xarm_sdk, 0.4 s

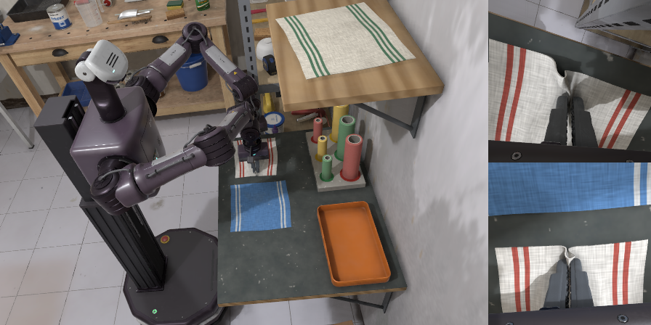R 442 112 13, 0 0 -100, -100 -1 0, 2. L 443 254 13, 1 0 -100, 97 25 1, 5. Base. Camera 509 -890 1114, -7 69 -72, 99 -2 -12
right.set_servo_cartesian([441.6, 112.4, 13.4, -179.9, 0.1, -89.4])
right.set_gripper_position(18)
left.set_servo_cartesian([443.0, 254.3, 13.3, 179.7, 0.2, 104.5])
left.set_gripper_position(35)
base.move(0.0, 0.0, 0.0)

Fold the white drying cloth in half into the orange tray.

right.set_servo_cartesian([441.1, 111.9, 13.5, -180.0, -0.1, -89.4])
right.set_gripper_position(0)
left.set_servo_cartesian([442.0, 254.4, 13.3, 179.9, 0.1, 104.4])
left.set_gripper_position(0)
